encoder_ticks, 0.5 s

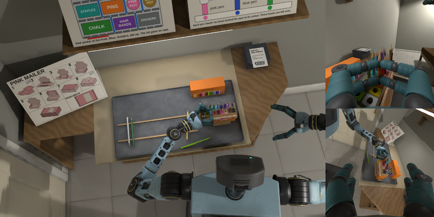R joints 10 62 21 129 -54 80 -156, 356 -181 318, 15 88 -45, 87 10 49, 112, tips 19 -66 131, 19 66 131, -19 66 131, -19 -66 131. L joints -3 39 -17 121 -76 26 -155, 475 74 149, 56 -83 0, -83 -56 0, 0, tips 19 8 107, 19 -8 108, -19 -8 108, -19 8 107. Torso joints 604. Base. Camera -169 115 1729, 38 12 -92, 6 -99 -10
2159,2748,2289,3520,1432,2960,271,112,19,-66,131,19,66,131,-19,66,131,-19,-66,131,2009,2495,1856,3424,1180,2349,287,0,19,8,107,19,-8,108,-19,-8,108,-19,8,107,604,0,0,2048

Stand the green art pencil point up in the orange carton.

2159,2749,2289,3520,1432,2960,272,112,19,-66,131,19,66,131,-19,66,131,-19,-66,131,2005,2497,1860,3426,1183,2351,286,7,19,11,108,19,-11,109,-19,-11,108,-19,11,108,604,0,0,2048
